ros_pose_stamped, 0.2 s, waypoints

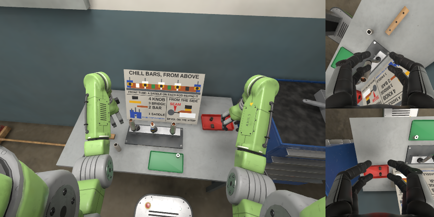R 464 -283 1042, 0 0 -100, -1 100 0, 35, tips 18 -26 146, 18 26 146, -18 26 146, -18 -25 146. L 479 281 999, 0 -1 -100, 80 60 -1, 42, tips 18 29 147, 18 -29 146, -18 -29 147, -18 29 146. Base. Head 5 55. Camera 105 6 1656, 57 5 -82, 9 -100 0
right_pose: {position: {x: 0.4636, y: -0.2829, z: 1.0418}, orientation: {x: -0.004, y: 1.000, z: 0.001, w: 0.001}}
right_gripper: {position: 0.0355}
right_thumb: {thumb_x: 0.0183, thumb_y: -0.0255, thumb_z: 0.1460}
right_index: {index_x: 0.0184, index_y: 0.0260, index_z: 0.1462}
right_middle: {middle_x: -0.0184, middle_y: 0.0258, middle_z: 0.1465}
right_ring: {ring_x: -0.0184, ring_y: -0.0251, ring_z: 0.1462}
left_pose: {position: {x: 0.4788, y: 0.2810, z: 0.9992}, orientation: {x: -0.447, y: -0.894, z: 0.004, w: 0.000}}
left_gripper: {position: 0.0418}
left_thumb: {thumb_x: 0.0180, thumb_y: 0.0291, thumb_z: 0.1466}
left_index: {index_x: 0.0184, index_y: -0.0288, index_z: 0.1464}
left_middle: {middle_x: -0.0184, middle_y: -0.0289, middle_z: 0.1466}
left_ring: {ring_x: -0.0184, ring_y: 0.0289, ring_z: 0.1465}
base: {forward: 0.0000, left: 0.0000, turn_left: 0.000}
head: {pan: 0.086, tilt: 0.959}

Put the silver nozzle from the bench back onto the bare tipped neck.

right_pose: {position: {x: 0.4637, y: -0.2831, z: 1.0417}, orientation: {x: -0.004, y: 1.000, z: 0.001, w: 0.000}}
right_gripper: {position: 0.0356}
right_thumb: {thumb_x: 0.0183, thumb_y: -0.0256, thumb_z: 0.1460}
right_index: {index_x: 0.0184, index_y: 0.0258, index_z: 0.1459}
right_middle: {middle_x: -0.0184, middle_y: 0.0259, middle_z: 0.1464}
right_ring: {ring_x: -0.0184, ring_y: -0.0253, ring_z: 0.1462}
left_pose: {position: {x: 0.4724, y: 0.2938, z: 0.9777}, orientation: {x: -0.376, y: -0.927, z: 0.000, w: -0.001}}
left_gripper: {position: 0.0427}
left_thumb: {thumb_x: 0.0180, thumb_y: 0.0296, thumb_z: 0.1466}
left_index: {index_x: 0.0184, index_y: -0.0290, index_z: 0.1464}
left_middle: {middle_x: -0.0184, middle_y: -0.0295, middle_z: 0.1466}
left_ring: {ring_x: -0.0184, ring_y: 0.0292, ring_z: 0.1464}
base: {forward: 0.0001, left: 0.0000, turn_left: 0.000}
head: {pan: 0.087, tilt: 0.959}
